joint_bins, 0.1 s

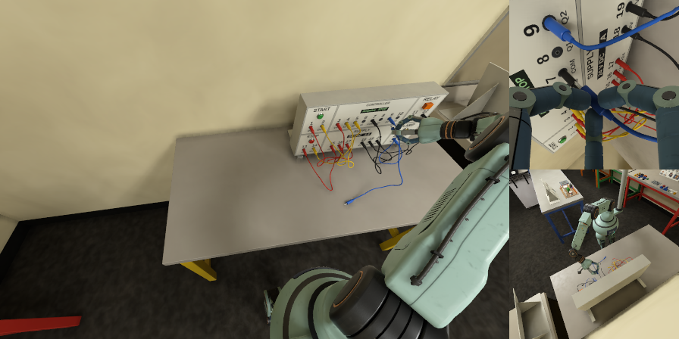R joints 57 58 61 -119 -70 -67, 530 -451 217, 69 39 -61, -72 44 -53, 10, tips 0 -12 132, 12 6 132, -12 7 132. Torso joints 320. Base. Head -9 54. Camera 40 199 762, 58 -9 -81, -15 -99 0

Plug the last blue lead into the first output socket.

125 133 119 128 127 129 0 128 128 128 128 128 128 128 128 128 128 128 128 128 128 128
